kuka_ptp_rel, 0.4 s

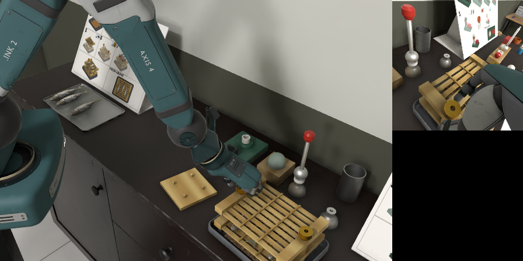R joints 5 28 130 -14 40, 545 -9 960, 14 38 -92, 80 -59 -13, 22, tips 15 21 124, 15 73 125, 6 43 68. Torso joints 708. Base. Camera 343 -625 1597, 12 79 -60, 99 -15 1

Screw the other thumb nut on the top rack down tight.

PTP_REL {A1 -1.39, A2 0.21, A3 -5.91, A4 11.05, A5 -24.97}
GRIP(22.9)
SET_middle({middle_x 0.0, middle_y 1.0, middle_z 2.8})
